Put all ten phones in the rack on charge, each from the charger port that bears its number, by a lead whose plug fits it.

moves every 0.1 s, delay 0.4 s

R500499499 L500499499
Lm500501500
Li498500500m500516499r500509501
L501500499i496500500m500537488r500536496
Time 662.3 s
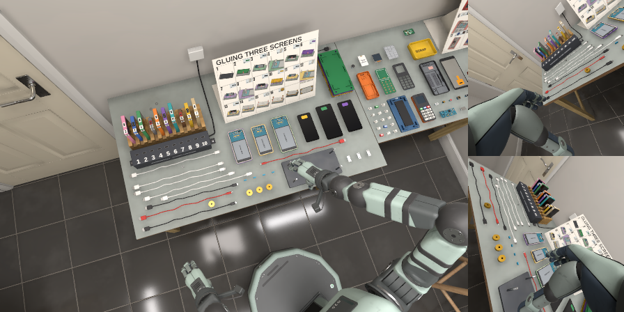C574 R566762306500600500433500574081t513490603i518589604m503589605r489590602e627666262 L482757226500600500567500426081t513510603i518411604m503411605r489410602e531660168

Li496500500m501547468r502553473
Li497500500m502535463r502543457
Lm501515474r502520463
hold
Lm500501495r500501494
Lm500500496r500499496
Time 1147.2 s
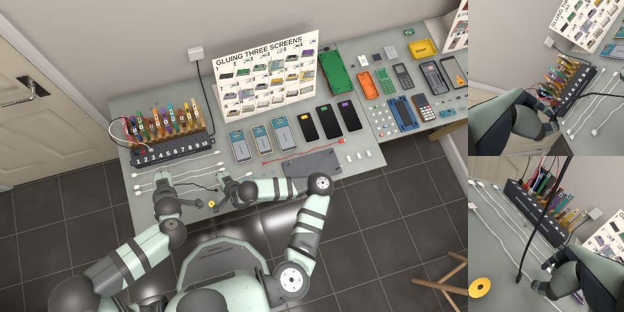C574 R495799305489599498460498592013t512522604i513558605m506537563r492534555e572738294 L455737293487599496529500404005t512474605i513450606m506462552r491463546e429664223

R488509494503498495500t500503500i500498500
R489508494t501506499i501494499m500500497r500500498e477495504
R492506495500500499500t500499500i500501500m499500500r500499501
R494503497t500498501i500501501m500500501e488493501
R497502497t500497501i499502501
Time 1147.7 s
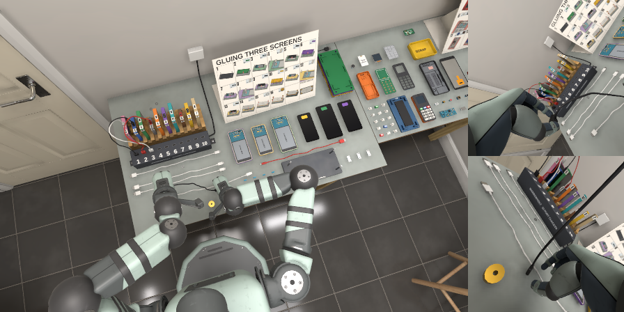C574 R493804302502600502456499590013t512522604i513558605m506537563r492534555e560733298 L455737293487599496529500404005t512474605i513450606m506462552r491463546e429664223

hold
hold
hold
hold
Rt500501500i500499500
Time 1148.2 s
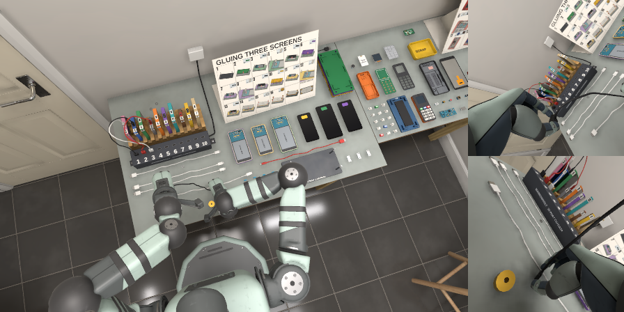C574 R490806301503600503455499590012t513522605i513557606m505537563r492533556e552731299 L455737293487599496529500404005t512474605i513450606m506462552r491463546e429664223

R499499499
Ri500498500e498493500
R499498499t500501500
R499498499e497492500
hold
L500499499
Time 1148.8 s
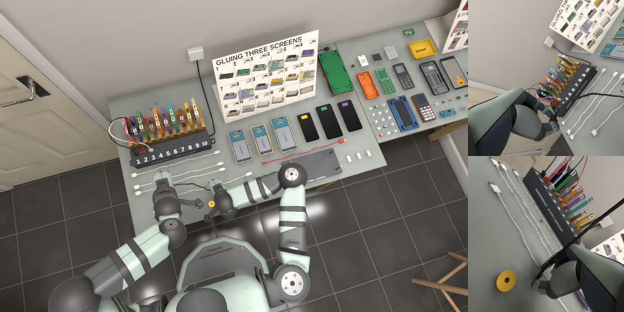C574 R490806301503600503455499590011t513523605i513556606m506537563r492533556e551730299 L455737293487599496529500404005t512474605i513450606m506462552r491463546e429664223

hold
hold
R500499499e498496501
hold
hold
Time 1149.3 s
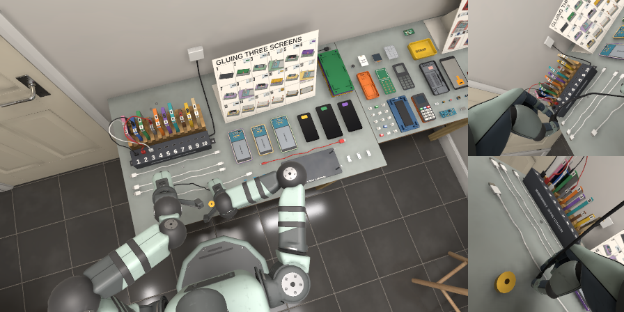C574 R490806301503600503455499590010t513523605i513555606m506537563r492533556e550727299 L455737293487599496529500404005t512474605i513450606m506462552r491463546e429664223

R499499498
hold
hold
Rt500504500i501495500
Rt500505500i501494500
Rt500505500i501493500
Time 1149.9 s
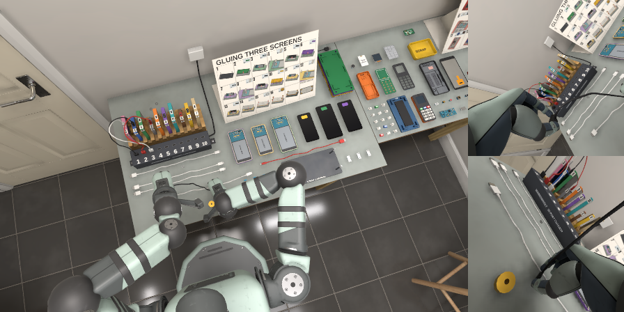C574 R490806301503600503455499590010t513523605i513555606m506537563r492533556e550726299 L455737293487599496529500404005t512474605i513450606m506462552r491463546e429664224

Rt500505500i501494500
Ri500496500
Rt500504499i500495498m500500499r500501499
Rt500509497i501490496m500500497r500500498
Rr500500497
Rt501511497i502490497m500500497
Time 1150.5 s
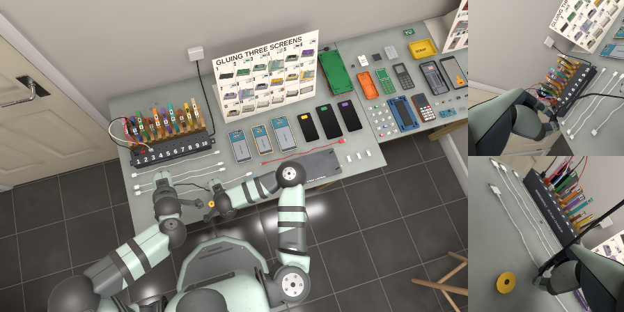C574 R489806301503600503455499589003t513528605i514549606m506537563r492533556e549726299 L455737293487599496529500404005t512474605i513450606m506462552r491463546e429664224

Rm500500497r500500498
Rr500500498
Ri501489496m500500497r500500498
hold
Rm500500497r500500498
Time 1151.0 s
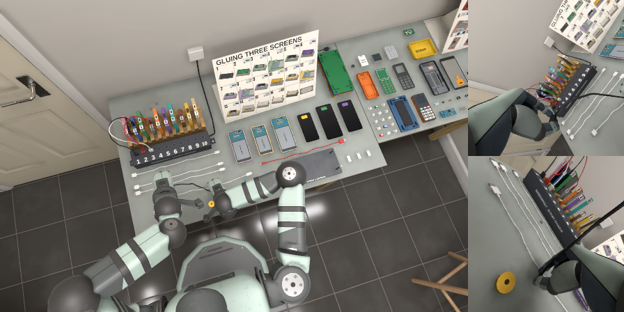C574 R489806301503600503455499589001t512529605i514548606m506537559r492534553e550726299 L455737293487599496529500404005t512474605i513450606m506462552r491463546e429664224

hold
hold
R500495499m500501498r500501498e500493499 L498500499501498499500
R499491500500500501500e500486499 L495501499502497498500
R499485500500500502500e502480498 L492502498503496496500
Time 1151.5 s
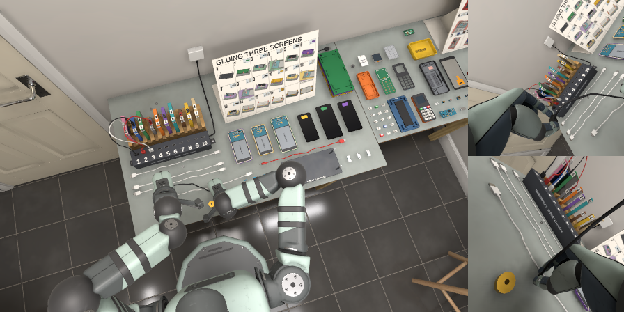C574 R489806301503600503455499589001t512529605i513547606m506537555r492534550e550726299 L455737293487599496529500404005t512474605i513450606m506462552r491463546e429664224

R499482501499500502500e504476496 L490504498504494495500
R499480503499501502500t502510497r500501499e506475495 L488507498505493494500
R498478505499501503500 L486508499506492493500
R497478508499501503500 L485509499506492493500
R496480512498501503500 L484511498506492493500i502509497
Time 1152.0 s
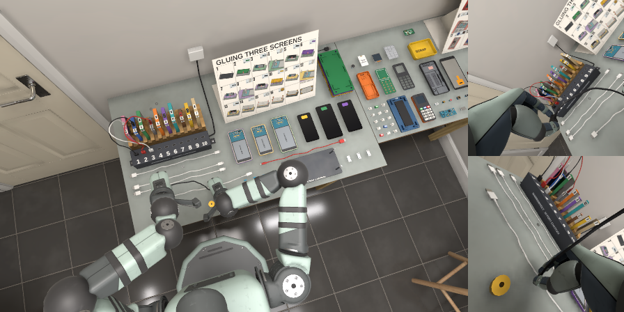C574 R489801301501600503455498589001t512529605i513547606m506538553r492535548e550721299 L453738293491600499533502406005t512474605i513450606m506462552r491463546e427664223

R494481516498501504500 L484512498506492493500
R492482518499501504500 L484513498506492493500
R491482519499500503500 L485514498505492493500
R491482519499500503500 L486514499505492493500
R490481519499501504500 L489515501506492493500
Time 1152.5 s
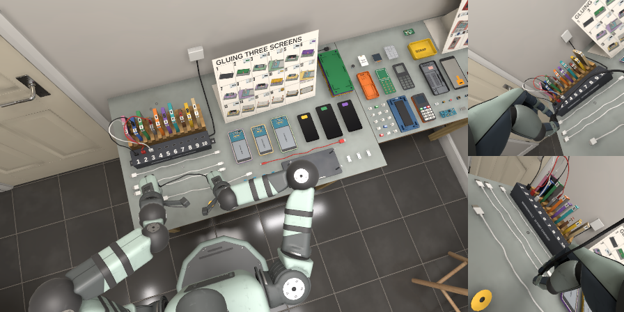C574 R488791306496600500457499590001t513529605i513547606m506538553r492536547e554712297 L446743293503600509547506412005t512474604i513450606m506462552r491463546e419667222

R490482518499501504500 L492515502506492494500
R489481517499501504500 L495515503506492494500
R489480517499501503500 L497516503505493494500
R488479516499501503500 L498516504505493494500
R487478516499501503500 L498516505505493494500
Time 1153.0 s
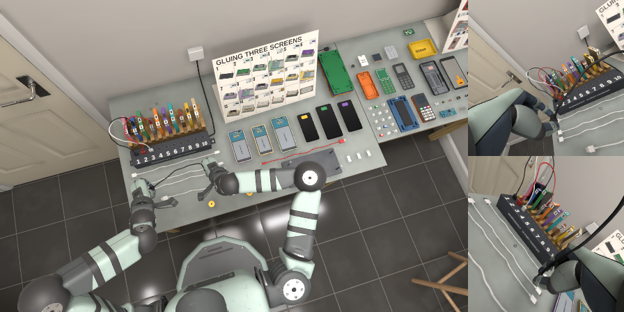C574 R482781317489599498458498591001t513529605i513547606m506538553r492536547e559709295 L439751294514597521561508421005t512473604i514450606m506462552r491463546e410671224

R485477516499501503500 L498517506504494495500
R484478516499500503500 L498517506504494495500
R483480516499500503500e487499502 L498517506505494494500
R482481517500501503500 L498517507505493494500e499514519
R482483517500501503500 L499517507505493495500
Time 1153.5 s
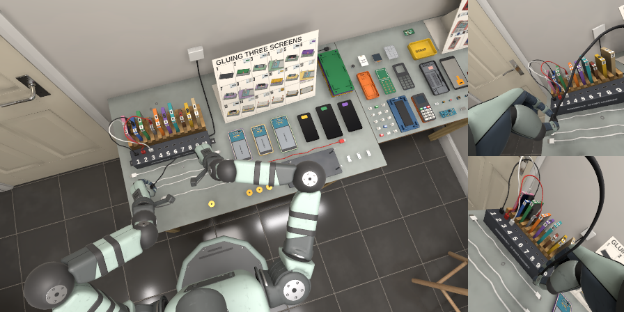C574 R475770326484599496460498592001t513529605i513547606m506538553r492536547e556705294 L438760297520593531571508430005t512473604i514450606m506462552r491463546e410675231

R481485517499501503500 L500517508505493495500
R481488517499501503500 L499515508505494495500t503489497
R481492517499501503500 L499515508504495495500
R480495518500500503500 L499514508504495495500
R478496519500500503500 L500513509503495496500
